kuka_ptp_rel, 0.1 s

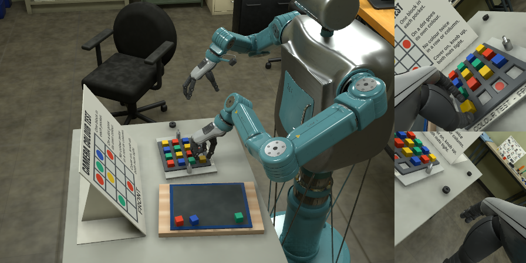R joints -3 51 11 144 44 -93 35, 353 -323 78, -11 0 -99, 99 0 -11, 96, tips 15 -12 123, 21 106 124, 4 106 125. L joints 77 16 -92 110 31 -90 90, 453 -5 37, 0 0 -100, -100 7 0, 13, tips 15 -27 124, 15 -66 125, 7 -45 63. Torso joints 300. Base. Camera 837 1112 1024, -25 -76 -60, -95 30 2

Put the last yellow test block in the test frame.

L: GRIP(15.5)
L: SET_index({index_x -1.0, index_y -1.5, index_z 0.5})
